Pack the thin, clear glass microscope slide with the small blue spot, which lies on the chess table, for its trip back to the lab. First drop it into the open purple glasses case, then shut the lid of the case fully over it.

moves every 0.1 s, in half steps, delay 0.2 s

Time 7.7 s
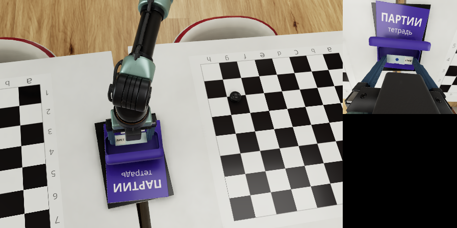C566 R499702319499600500401499484075e506631393

R508524493
R505530493
R502530495
R500524500
R498516501
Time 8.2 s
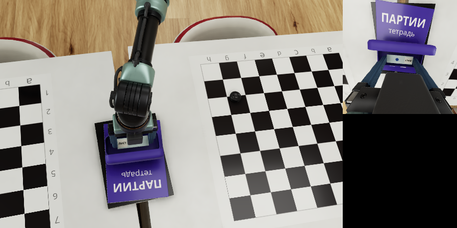C566 R500706317500600500401500484075e502633392

R500508500
R500504500500500500514
R500502500
hold
hold
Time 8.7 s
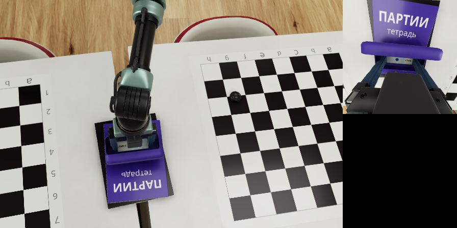C566 R500710317501600500401501484078e501635392

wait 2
R500486500
R497468499499498503500e515480503
R499448498497498502500
R502434495495500498500
R505428481489500497500
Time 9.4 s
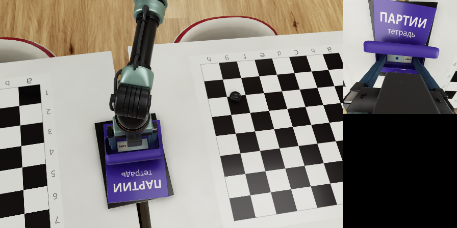C566 R500707317500600500401500483080e502633392

R507434468483500498500
R509452451480500497500
R513472438476500495500
R513502433475500496500
R512528436475500496500
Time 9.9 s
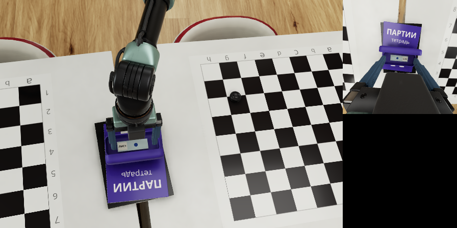C566 R501689308502599485401500483080e507625393

R508552452485500497500
R502568471492500498500
R499566489
R501552502
R499524507
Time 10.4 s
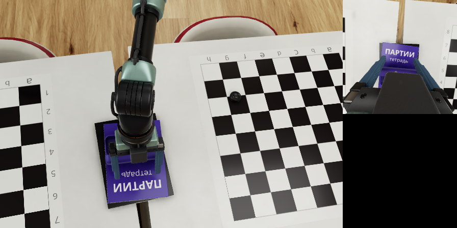C566 R503699296505595471401500483080e499630390

R500500512
R500488512e531496515
R500486512e527490512
R497486511
R497488511
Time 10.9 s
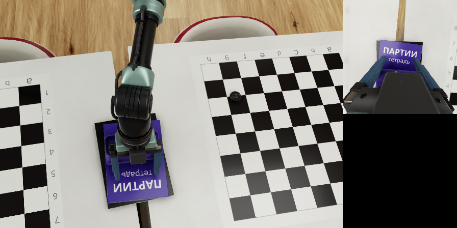C566 R503704298505595470401500483080e502633392

R498486513
R498486513
R497486511
R497486511
R497488511
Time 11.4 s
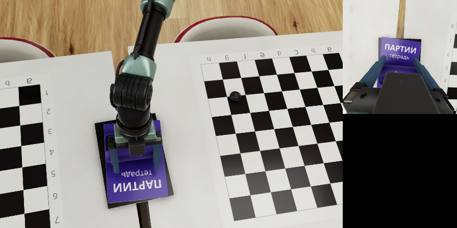C566 R503700301505595470401500483080e508632395

R498488513
R498486513
R500484512
R498484513
R496486514
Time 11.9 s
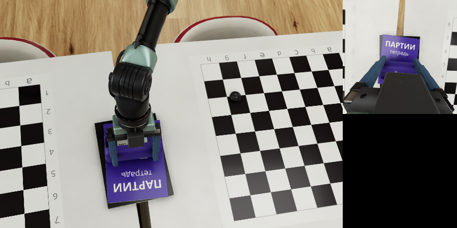C566 R502696304505595470401500483080e512631398

R495492516
R496498521503502501500
R497504523508500502500
R497506520508500502500
R498504513
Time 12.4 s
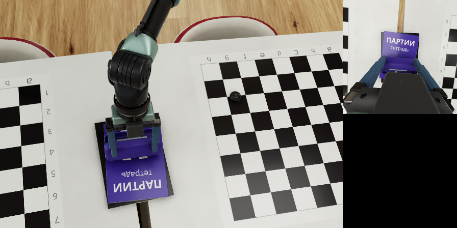C566 R501693309505595470401500484080e516630401

hold
hold
R500500500
R499500503502500499500
R500504512504500500500
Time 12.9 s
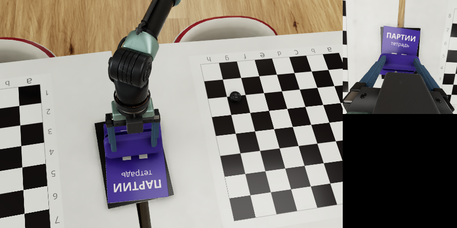C566 R501694312504596474401500483080e517631401

R497506520508498502500
R498510524510498501500
R498514524510500501500e504498503
R498518524510500501500
R496516521508500502500
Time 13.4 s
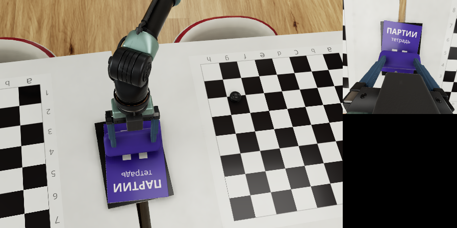C566 R500695315504598479402500483080e517631402

R495516516508500502500
R497514511507500501500
R497512506
R497510504503500501500
hold
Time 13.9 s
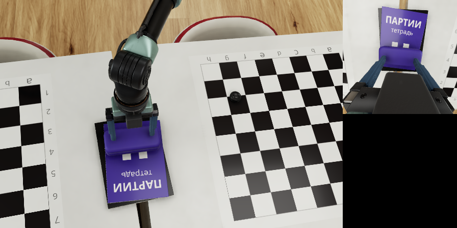C566 R500700321502599487402500483080e517632402

R500504500
hold
hold
R500492500
R501476502
R500450504
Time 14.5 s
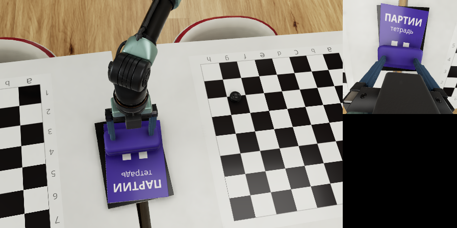C566 R499701321502599488402500483080e517632401

R499432510
R495426516e520462512
R495428524e521464513
R494442522e517474514
R497462515e511480508
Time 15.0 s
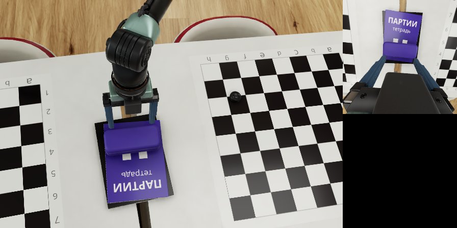C566 R499685324502599487402500483080e520626403

R499482507
hold
R500500500
hold
hold
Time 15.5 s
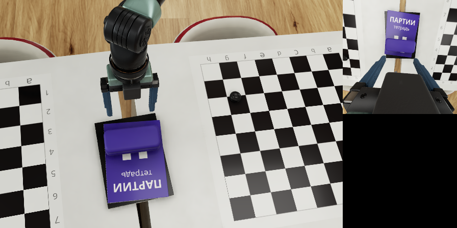C566 R498678327502599488402500483080e523622405

hold
hold
hold
hold
hold
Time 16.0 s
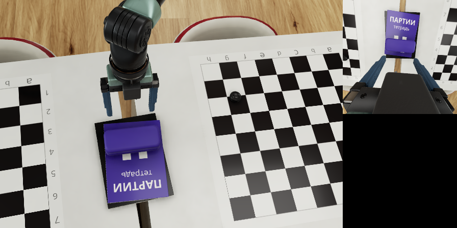C566 R498678327502599488402500483080e523622405

hold
hold
hold
hold
hold
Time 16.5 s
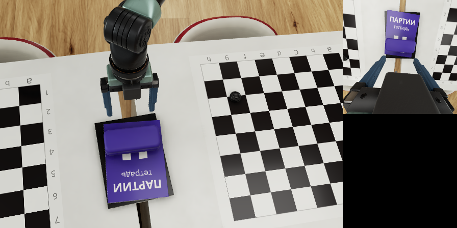C566 R498678327502599488402500483080e523622405

done
